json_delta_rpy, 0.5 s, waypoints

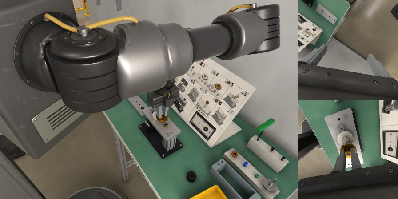R 389 -213 973, 0 0 -100, 88 -47 0, 14. L 583 188 1256, 0 0 -100, 0 100 0, 110. Base. Camera -92 -473 1554, 61 41 -68, 55 -83 0

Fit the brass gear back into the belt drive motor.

{"right": {"position": {"x": 0.2, "y": 0.0, "z": -6.2}, "rotation": {"roll": 0.0, "pitch": -0.1, "yaw": 0.5}, "grip": 0.00}, "left": {"position": {"x": -0.3, "y": -0.3, "z": 0.2}}}
